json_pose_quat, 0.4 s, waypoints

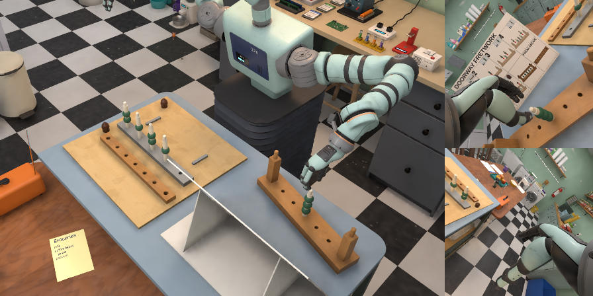R 411 -375 293, 0 0 -100, 100 0 0, 81, tips 13 -10 103, 18 89 104, 3 90 105. L 429 545 162, 3 2 -100, -99 12 -3, 30, tips 12 -18 104, 18 -60 105, 3 -61 106. Base. Camera 1132 942 993, -50 -53 -69, -75 66 4
{"right": {"position": [0.411, -0.375, 0.293], "rotation": [0.001, -0.707, -0.707, 0.001], "gripper": 0.081, "thumb": [0.013, -0.010, 0.103], "index": [0.018, 0.089, 0.104], "middle": [0.003, 0.090, 0.105]}, "left": {"position": [0.429, 0.545, 0.162], "rotation": [0.017, -0.661, 0.750, -0.004], "gripper": 0.030, "thumb": [0.012, -0.018, 0.104], "index": [0.018, -0.060, 0.105], "middle": [0.003, -0.061, 0.106]}, "base": [0.000, 0.000, 0.000]}

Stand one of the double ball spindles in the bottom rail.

{"left": {"position": [0.442, 0.500, 0.192], "rotation": [0.017, -0.665, 0.747, -0.003]}}
